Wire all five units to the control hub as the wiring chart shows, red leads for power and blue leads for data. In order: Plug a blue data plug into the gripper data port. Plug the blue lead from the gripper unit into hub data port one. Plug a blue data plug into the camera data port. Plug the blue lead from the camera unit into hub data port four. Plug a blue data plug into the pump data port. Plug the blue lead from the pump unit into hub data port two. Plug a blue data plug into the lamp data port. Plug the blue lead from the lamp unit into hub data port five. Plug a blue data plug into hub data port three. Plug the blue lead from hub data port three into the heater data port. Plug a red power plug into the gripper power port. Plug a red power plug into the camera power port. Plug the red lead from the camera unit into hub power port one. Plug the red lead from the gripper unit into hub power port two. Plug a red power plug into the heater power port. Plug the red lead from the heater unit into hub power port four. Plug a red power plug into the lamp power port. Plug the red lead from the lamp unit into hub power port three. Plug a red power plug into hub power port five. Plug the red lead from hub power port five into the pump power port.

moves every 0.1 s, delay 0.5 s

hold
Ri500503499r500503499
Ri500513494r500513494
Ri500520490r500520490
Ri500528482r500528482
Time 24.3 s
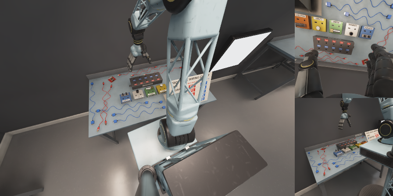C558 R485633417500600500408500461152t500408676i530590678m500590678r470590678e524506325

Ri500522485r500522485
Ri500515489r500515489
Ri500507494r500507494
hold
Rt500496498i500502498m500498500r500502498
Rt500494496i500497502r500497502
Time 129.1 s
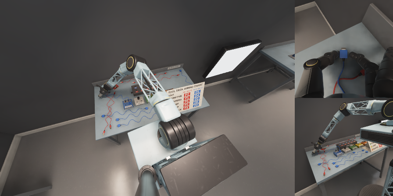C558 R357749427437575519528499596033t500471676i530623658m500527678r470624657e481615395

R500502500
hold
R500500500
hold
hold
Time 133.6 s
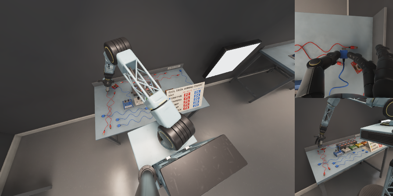C558 R383726428463593500474490596018t500479675i530601674m500520678r470594677e461575372

R520489501502487490500
R520490501502487490500
R520491501503487490500
R519492501504487491500
R520494502506487493500
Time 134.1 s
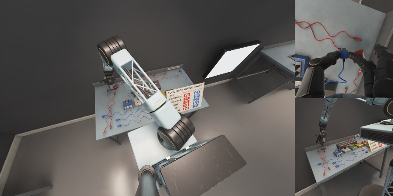C558 R395722428480598498451492587018t500479675i530597676m500520678r470594677e457571366

R521497502508488495500
R522500503510488496500t500524490i500498500m500464482
R521501503510488497500t500519492m500470486r500499500
R521502503510489497500t500521491i500498501m500467484
R522503504511489498500i500498501
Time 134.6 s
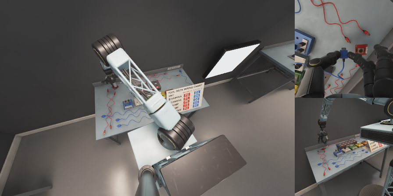C558 R405718429495600499433497574018t500479675i530597676m500520678r470594677e455567361

R521502504511488498500t500516494m500474489
R522502503511488498500t500519492m500470486
R521502503511489497500t500516494m500474489
R521502504511489497500
R521502504511488498500t500512496i500499500m500480492
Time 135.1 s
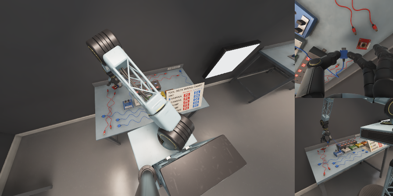C558 R416717431501599514418493556018t500479675i530595676m500520678r470593677e454561355

R522502504511488498500
R522502504511489498500i500501500r500501500
R521503503511489498500t500513495
R521503503511488497500
R523503504511488497500t500516494m500476490
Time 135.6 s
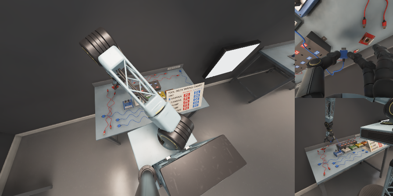C558 R428718434499593535407487533018t500479675i530593677m500520678r470593677e451557349

R522503504511489498500t500518493i500500499m500473488
R522503504511489498500t500515494m500482491r500501500
R500500500500500500500t500494503i500524486m500510505r500524486
Rt500497503i500531480m500507505r500530480
Rt500499503m500505505r500526482
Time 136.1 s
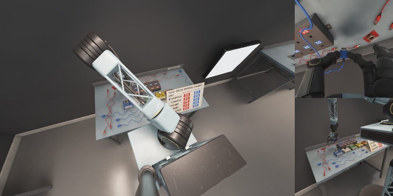C558 R440719436493585552401486509016t500479675i530594677m500518677r470594677e446559344

hold
Rt500503501m500497501
Rt500505500m500495500
Rt500505500
Rt500507497i500499502m500489495r500498501
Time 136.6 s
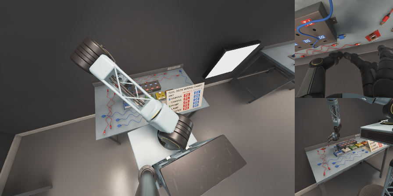C558 R444720437489581558401487499002t500485674i530612667m500510676r470612667e442563342

R500500501499502500500t500503498m500493496
R500501502498505501500t500493499i500499501m500505498r500500501
R499502504497508501500t500484500i500500499m500516500r500502499
R498503506496510501500t500483501i500501499m500519501
R497504506495512501500
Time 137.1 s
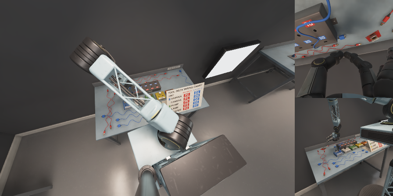C558 R444720437489581558401487499000t500488676i530624657m500509679r470625657e442563342

R497504507495514502500
R498503508495515502500
R498503508495515502500
R498504507494515502500
R498504507494515502500
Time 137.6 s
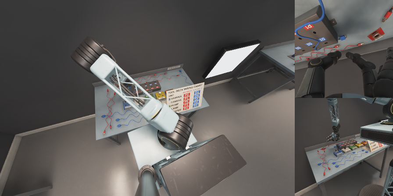C558 R444721439494583555402486510019t500478676i530624657m500520677r470625657e443563343

R498504508494515501500
R498504508495515501500
R498504508495515502500
R498504508495515502500
R498504508494514502500
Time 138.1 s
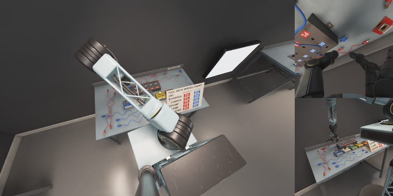C558 R443723442505588547409485538033t500471676i530625657m500527678r470625657e444565347

R498504508494514502500
R498504509495515502500
R499505509495515502500
R498504508494515502500
R498504508494515502500
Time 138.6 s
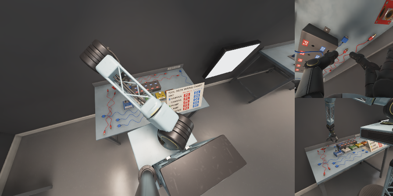C558 R442725446514592535424487563033t500471676i530625657m500527678r470625657e444570351

R499504508495514502500
R499504508495513502500
R499504506496511502500
R499503505497508502500
R500501503498505501500
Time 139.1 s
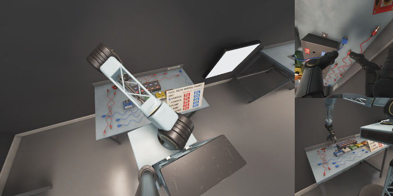C558 R441728451519596521445493583033t500471676i530625657m500527678r470625657e446578358

R500500501
hold
hold
hold
R501504500
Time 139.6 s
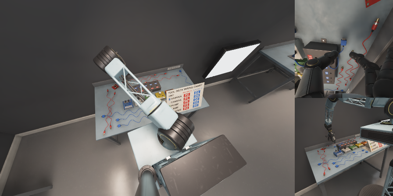C558 R440730454519598509464499593033t500471676i530625657m500527678r470625657e448584364

R501508500
R501513500500500499500
R501515501
R501519500501500499500
R501520501
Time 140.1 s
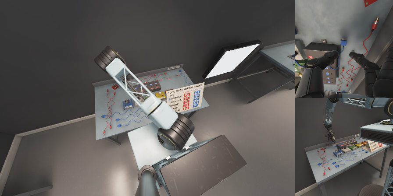C558 R440730454519598508466499594033t500471676i530625657m500527678r470625657e449585365

R501520500
R502520500500500499500
R502519500501500499500
R501518500
R501514500
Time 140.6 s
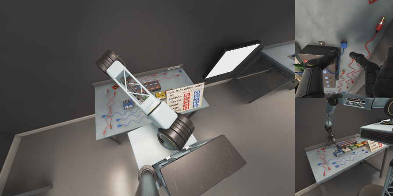C558 R441737454520598508466500594033t500471676i530625657m500527678r470625657e448591366

R501510500
R501505500500499499500
R500501500
R500500500500500500500
hold
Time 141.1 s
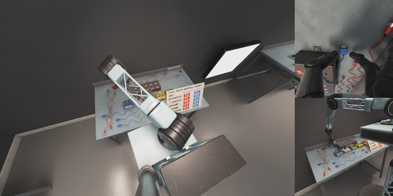C558 R441748454522597509466499594033t500471676i530625657m500527678r470625657e447599368

hold
R500500500
R500501500
R500502500
R500502500
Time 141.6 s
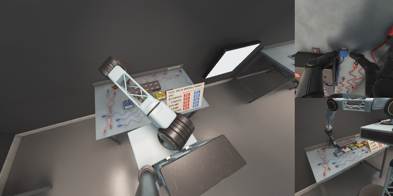C558 R442750454523597509466499594033t500471676i530625657m500527678r470625657e446602368

R500502500
R500500500t500499499
hold
hold
hold
hold
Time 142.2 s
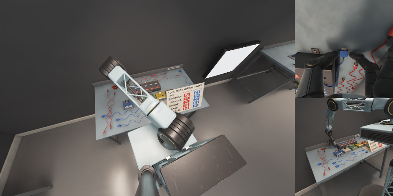C558 R442751454522597509466499594033t500471676i530625657m500527678r470625657e446602369

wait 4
Rt500503500m500496500
Rt500504500m500495500
Rm500495500
Rt500504501m500495500
Rt500504501m500495500
Rt500504500m500495500
Rt500501499m500498499
Rt500504498i500497503m500493497r500498501
Rt500506498i500493506m500489496r500494505
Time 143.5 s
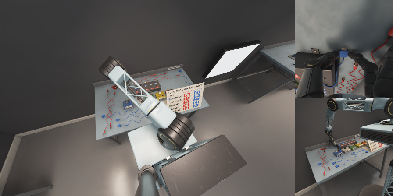C558 R442751454522597509466499594027t500473675i530625657m500523678r470625657e446602368

Rt500507498i500493506r500492506
Ri500492506r500492506
Rt500507498i500492506r500492506
Ri500492506r500492505
Ri500492505r500492505
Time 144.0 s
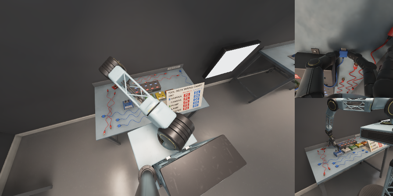C558 R442751454522597509466499594022t500475676i530624658m500520678r470623659e446602368

Ri500492505r500492505
Ri500492505r500492505
Ri500492505r500492505
Ri500492504r500492504
Ri500495502r500492504
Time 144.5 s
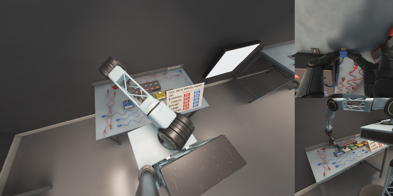C558 R442751454522597509466499594021t500475676i530612667m500520678r470611667e446602368

hold
Ri500495502r500496502
hold
hold
hold
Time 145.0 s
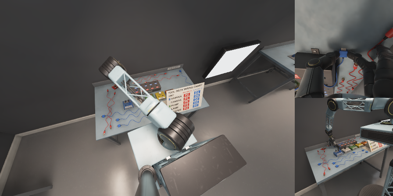C558 R442751454522597509466499594021t500476676i530602673m500520678r470601673e446602368

hold
R496495498
R490490495
R484484492
R481482490
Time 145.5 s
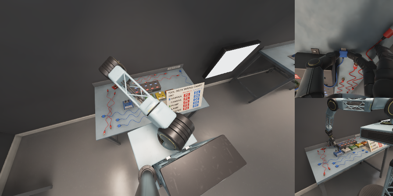C558 R442751454522597509466499594021t500476676i530598674m500520678r470595676e446602368

R477483487500502500500
R474488484500503500500
R470493482500504500500
R469497481500504500500
R469499480500505500500
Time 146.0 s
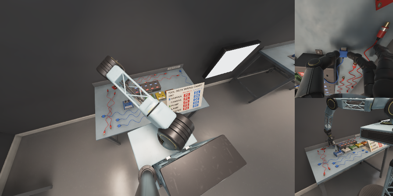C558 R437746452522597509466499594021t500476676i530596676m500520678r470595676e445599366

R468499479500505500500
R469499480499505500500
R469498480499505500500
R470499481500505500500
R470499480500505500500
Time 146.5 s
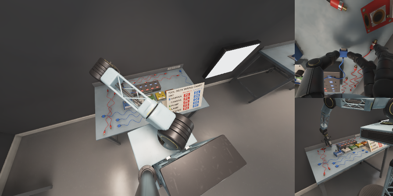C558 R422742443522597508472499596021t500476676i530596676m500520678r470595676e438597358

R470499480500505500500
R469498480500505500500
R470499479500505500500
R470500478500506500500
R472502477499506500500e489511486
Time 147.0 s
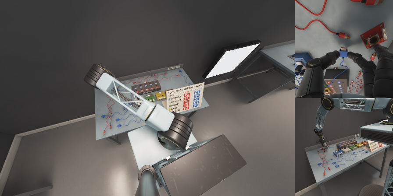C558 R406741433523597506480499598021t500476676i530596676m500520678r470595676e432600350

R472503476499507501500
R473504475500507501500
R474505475500507500500
R474503475500507500500
R473503475500507500500
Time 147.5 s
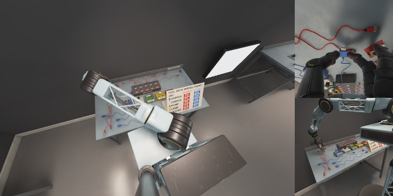C558 R389741421524597503491499600021t500476676i530596676m500520678r470595676e426605343

R473503476500507500500
R474504477500507501500
R477506479499506501500
R483510484499505500500
R490514491500503500500
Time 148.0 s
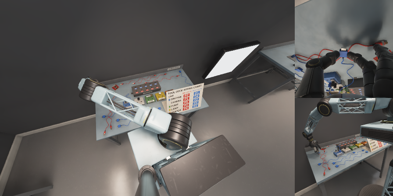C558 R376745409524597500503499600021t500476676i530596676m500520678r470595676e422614336

R495514497
R498509499
hold
hold
hold
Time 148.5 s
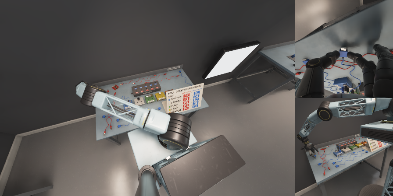C558 R362749397524597497515499599021t500476676i530596676m500520678r470595676e420622332

hold
R501500500
R501501500
R500502500
R500502501
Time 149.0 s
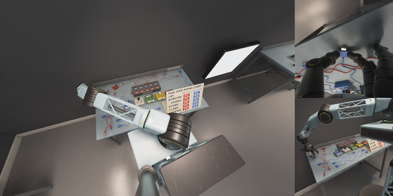C558 R361752397524597497516499599021t500476676i530596676m500520678r470595676e420627332

R500502501
R500502500
R500502500
R500502500
R500500500
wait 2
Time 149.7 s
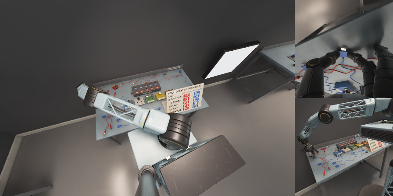C558 R361753397524597497516499599021t500476676i530596676m500520678r470595676e420628333

hold
hold
hold
Rt500504499m500494498
Rt500501500m500499500
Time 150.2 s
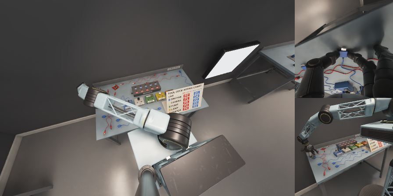C558 R361753397524597497516499599021t500476676i530596676m500520678r470595676e420628333

Rt500499500m500501500
hold
Rt500499500m500501500
Rt500498500
Rt500495500m500504500
Rt500490500i500513493m500510500r500514493
Rt500489500i500517491m500509500r500520489
Rt500490500i500517490m500506500r500523485
Ri500516489r500515489
Ri500513490r500511491
Rr500507494
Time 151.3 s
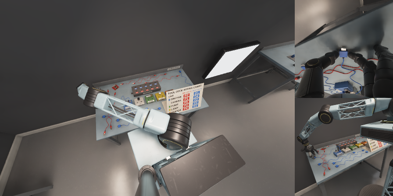C558 R361753397524597497516499599028t500472676i530596676m500523678r470595676e420628333

Rt500500499i500505496r500505496
Rt500501500
Rt500503500i500501499
Rt500505501
hold
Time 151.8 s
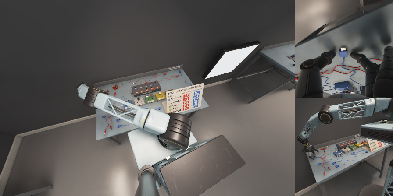C558 R361754397524597497516499599046t500462676i530619661m500531678r470620661e420628333

R501499500500500501500t500504500i500502498
R501497500500500503500t500503500
R502494499501500506500
R503491499502500510500t500501500
R504488499502500512500
R505487499502500513500
